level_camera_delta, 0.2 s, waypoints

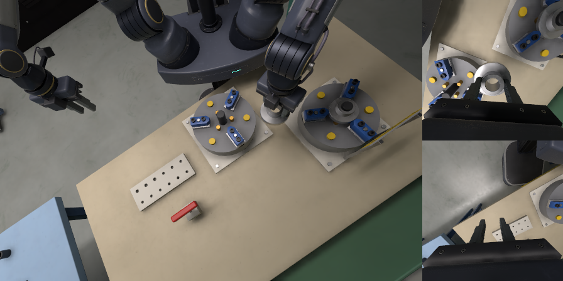R -483 471 273, 1 100 0, 99 -1 13, 32. L 88 559 264, 1 100 1, 77 0 -64, 49. Base. Camera 763, -18 94 29, 98 19 0

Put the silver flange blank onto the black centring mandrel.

R500500500500500500500 L441495501500501501490 B500500500
